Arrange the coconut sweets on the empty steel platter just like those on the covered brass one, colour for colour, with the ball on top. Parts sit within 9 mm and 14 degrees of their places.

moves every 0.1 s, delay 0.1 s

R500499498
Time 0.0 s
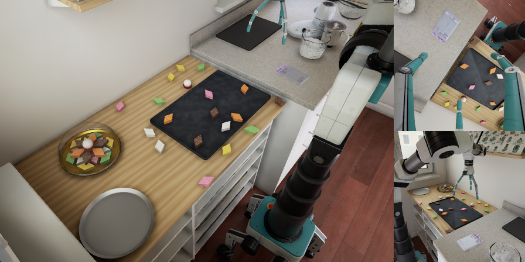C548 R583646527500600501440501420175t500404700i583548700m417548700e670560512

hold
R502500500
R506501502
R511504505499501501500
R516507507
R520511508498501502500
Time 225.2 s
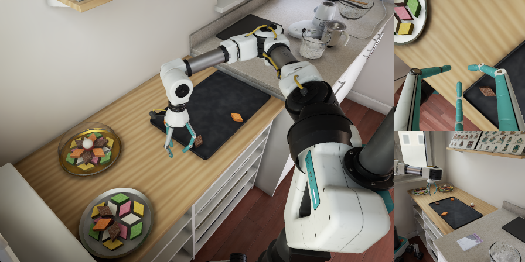C548 R485702410493599489546513588050t500469700i527516700m473516699e568617458

R553497549503503498500
R553498549503503498500
R552498550503503498500e554459491
R552498549503503498500
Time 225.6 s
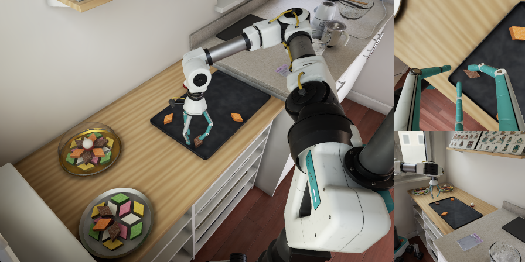C548 R501702426494600492549510587050t500469700i527516700m473516699e586603457

R552498549503503498500
R552498548503503498500
R553498549503503498500
R553497549503503498500
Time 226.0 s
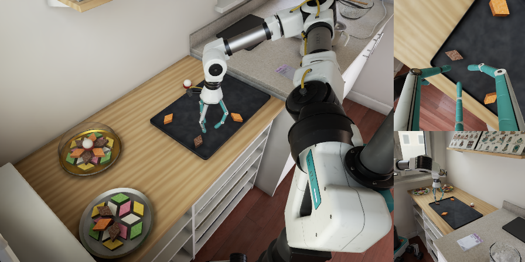C548 R517702442496600495551506586050t500469700i527516700m473516699e600592452

R554498549503503497500
R554498548503503498500e533478480
R551503546502503498500
R547508543502502499500
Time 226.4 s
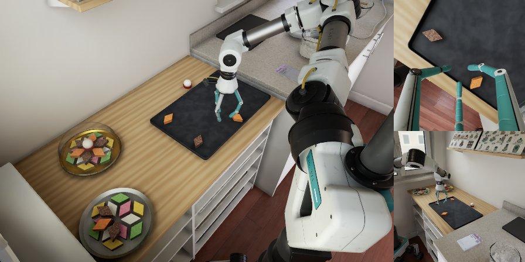C548 R534702457498600498554503584050t500469700i527516700m473516699e611584446

R540515537
R532520529
R523522521
R516521513
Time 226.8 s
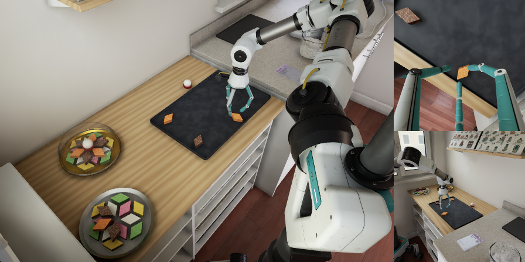C548 R545708467499600499555502583050t500469700i527516700m473516699e614583444

R509518507
R505516502
R502512500
R501509499
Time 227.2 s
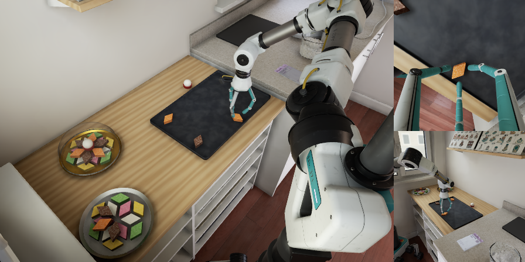C548 R547713469499600499555502583050t500469700i527516700m473516699e613584445

R500505498
hold
hold
hold
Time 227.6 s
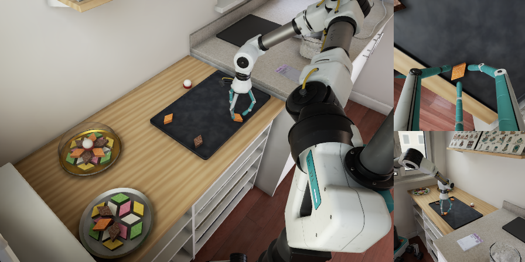C548 R547715469499600499555501583050t500469700i527516700m473516699e613585446

hold
hold
R499499499
hold
R499499498
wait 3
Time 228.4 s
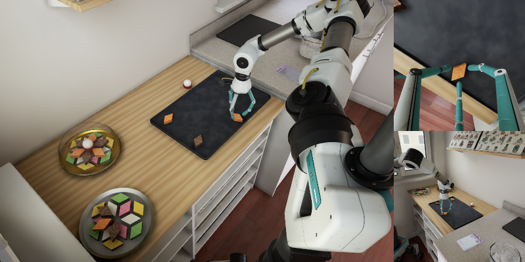C548 R547715469499600499555501583050t500469700i527516700m473516699e612585446

hold
R500501500
R500503500
R500506500
R500508499
R500509499
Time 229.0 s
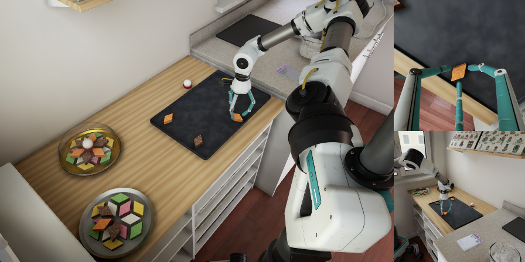C548 R547716469499600499555501583050t500469700i527516700m473516699e612586446

R501508499
R501506499
hold
hold
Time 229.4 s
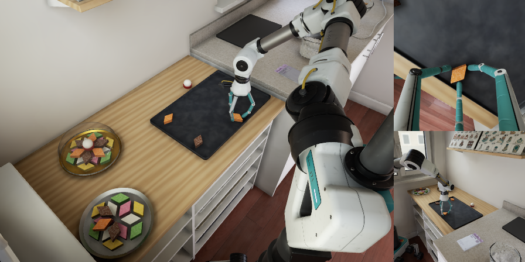C548 R547719470499600499555501583050t500469700i527516700m473516699e611587447

Rt500503500i497498500m502499500
Rt500505500i495497500m504498500
Rt500505500m504498500
Rt500505500i495497500m504498500
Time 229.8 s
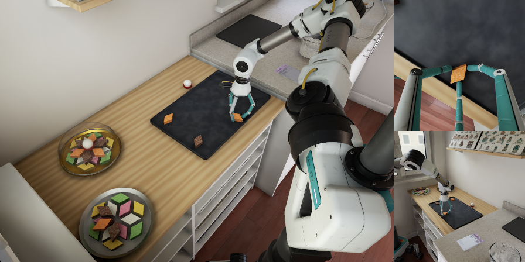C548 R547719470499600499555501583042t500473700i524514700m476514699e611587447

Rt500505500i495497500m504498500
Rt500500499i500499500m500500501
Rt500504499i495496498m505497499
Rt500508498i491494497m509494497
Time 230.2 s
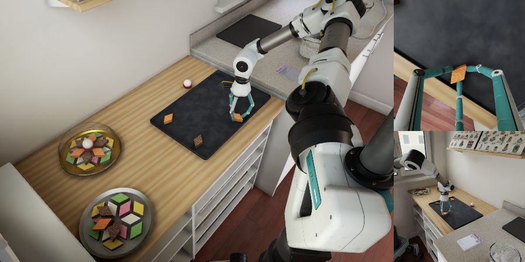C548 R547719470499600499555501583039t500474699i522513700m477514700e611587447

hold
Rt500508498m507493497
Rt500508498i497498499m507492498
Rm506492498
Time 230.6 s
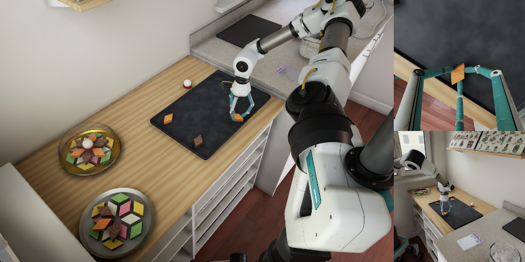C548 R547719470499600499555501583033t500476699i518510699m480514699e611587447

Rt500507498
Rm506491497
hold
hold
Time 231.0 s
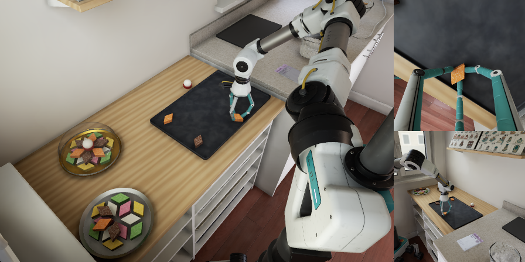C548 R547719470499600499555501583034t500476699i518511699m479513699e611587447

R499496499
R499492499m506491498
R498484498e506500497
R497475496i498498500
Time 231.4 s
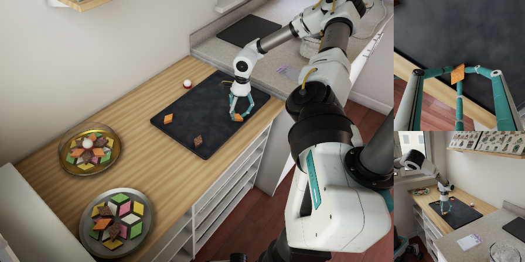C548 R547718470499600499555501583034t500476699i517511699m479513699e611586447

R491468489
R484463480499500500500
R475464468
R468468459498499501500
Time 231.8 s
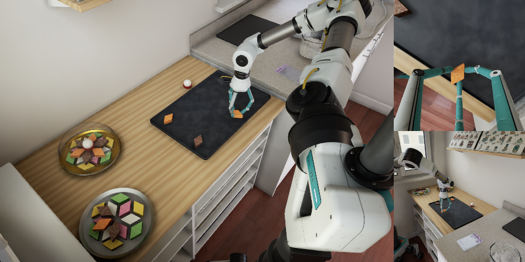C548 R544709466499600499555502583034t500476699i517511699m478513699e613583445

R463477452498499501500e490505507
R459487447497499501500i499498499
R456494444497499501500
R454498443497499502500
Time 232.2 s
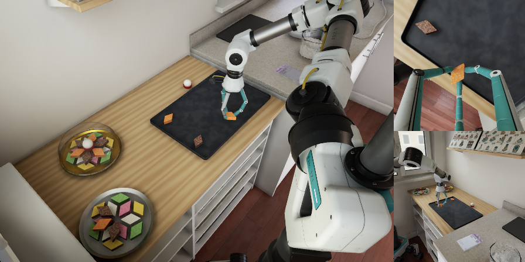C548 R533702452498600497554504584034t500476699i517511699m478513699e609585447

R454498442497499502500
R455498442497499502500
R456498443497498502500
R456499443496498502500i500498500
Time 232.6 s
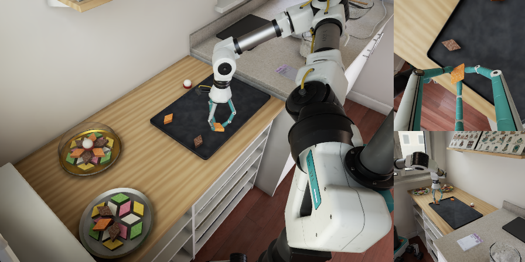C548 R518702435496600494553508584034t500476699i518511699m478513699e599593453

R455499444
R455500443497499502500
R455499443497499502500
R456499443497499502500
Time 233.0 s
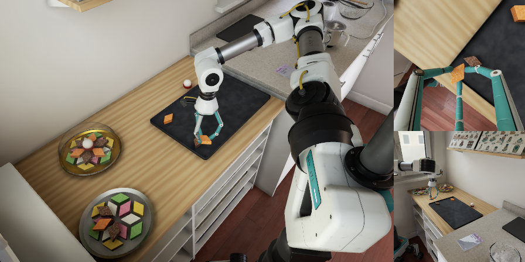C548 R504702418495599490552511585034t500476699i518511699m479513699e584605458

R456498443497499502500
R456497443497499502500
R455498443497499502500
R456498443497498502500e439537490
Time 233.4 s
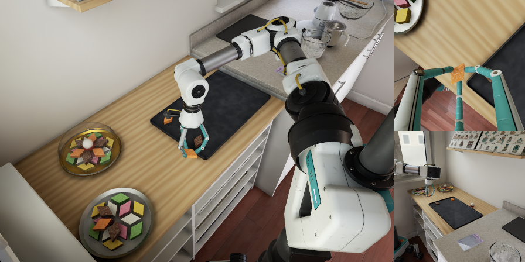C548 R490702401493599487550515585034t500476699i518511699m479513699e566619458

R456499444498498502500
R457498444498498502500
R457498443498499503500
R458498442497499503500
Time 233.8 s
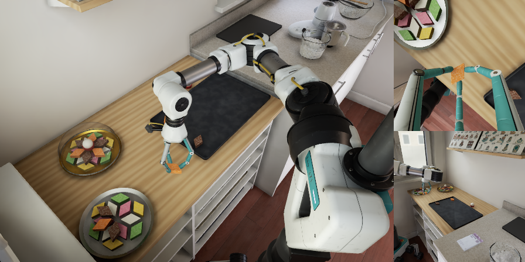C548 R476702384492598484549518586034t500476699i518511699m479513699e545630453

R457498442497499503500
R456498442497499502500
R456498443497499502500
R456499444497499502500
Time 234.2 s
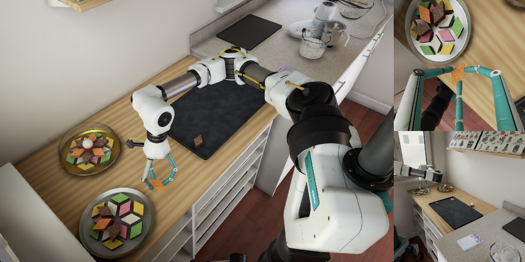C548 R462702366490598481547522585034t500476699i518511699m479513699e527638443

R458501446
R460505449498499502500
R467511455
R474515463
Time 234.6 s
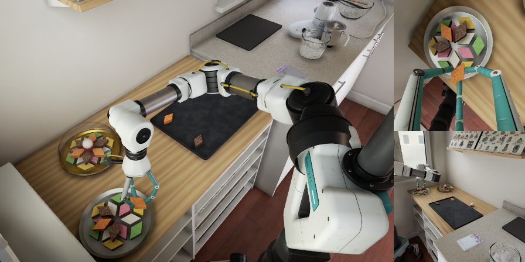C548 R449703350489597478546524585034t500476699i518510699m479513699e512642431

R483517474
R490518483
R495517491
R498516495
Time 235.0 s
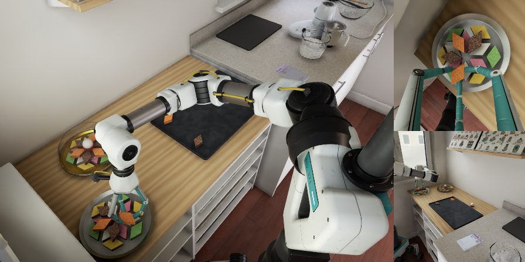C548 R443709342488597478546525585034t500476699i518510699m479513699e508645425

R500512498
R501509499
hold
hold
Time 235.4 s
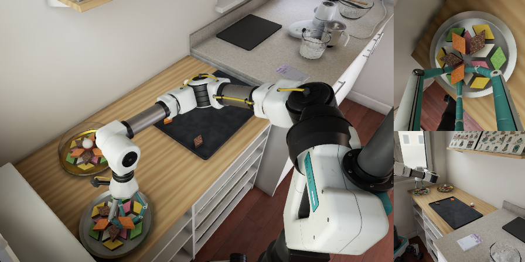C548 R443713342488597478546525585034t500476699i518510699m479513699e508647425

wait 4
R501499499
hold
hold
R502501499
R502503498t500506499m505494498
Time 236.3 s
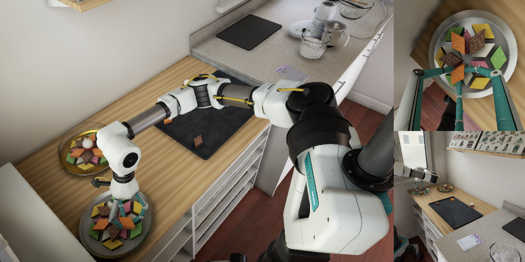C548 R443713342488597478546525585034t500476699i518510699m479513699e508647425

Rt500502500i500499500m502498500
Rt500499500i501500500m499500500
Rt500499500i501501500m499500500
Rt500498500i502501500m498501500
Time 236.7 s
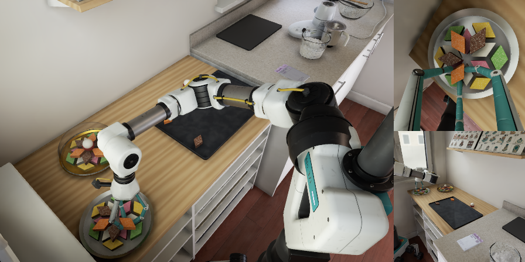C548 R443714342488597478546525585037t500474700i519511699m477514700e509648425

Rt500498500i503502500m498501500
Rt500497500i503502500m497501500
Rt500499500i504503500m499500500
Rt500499500i503502500
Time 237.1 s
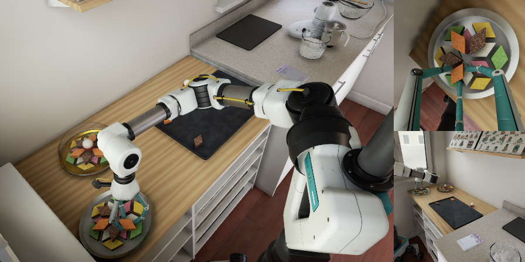C548 R443714342488597478546525585044t500471700i523513699m475515700e509648425

Ri503501500
hold
Rm499500500
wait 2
R501496499i500501500
R501492499t500497500i502502500m498501500
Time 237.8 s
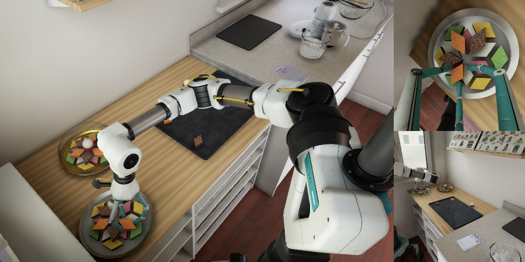C548 R443714342488597478546525585046t500471700i526514699m474515700e508648425

R501484500t500495500i504503500m496502500
R502476504500501500500
R504472515500504499500
R507473529501507499500m499501500
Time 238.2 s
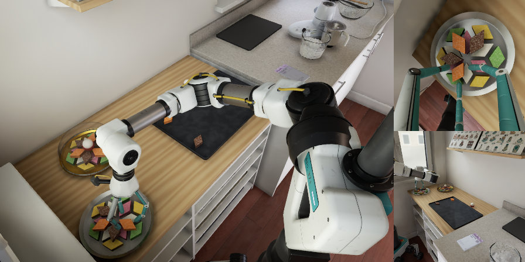C548 R443708343488597478547525585055t500466700i529517699m471517700e509645426

R510478543501513498500
R512483554501517497500
R514489559501522496500
R514493561501524496500
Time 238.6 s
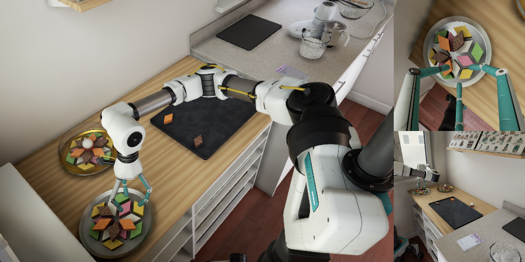C548 R446703358487597480560523577056t500466700i529517699m470517700e517641435

R514496560501526496500e537484530
R514497560501526495500
R515497559501527495500
R515498559502526495500
